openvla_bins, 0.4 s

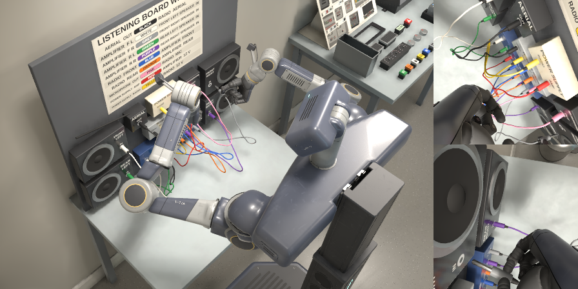R 16 -180 1798, -92 37 12, 27 39 88, 1, tips 18 34 106, 18 56 108, 7 45 62, -10 43 55, -22 42 51. L -68 -137 1563, 38 -37 85, 45 -73 -52, 13, tips 17 -27 106, 17 -67 108, 6 -44 74, -10 -40 66, -22 -39 60. Base. Camera 1571, 2 -62 -79

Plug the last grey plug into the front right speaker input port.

126 126 134 132 117 82 1 128 128 128 128 128 128 128 128 128 128 128 128 128 128 128 128 128 128 128 128 128 35 128 128 128 128 128 128 128 128 128 128 128 128 128 128 128 128 128 128
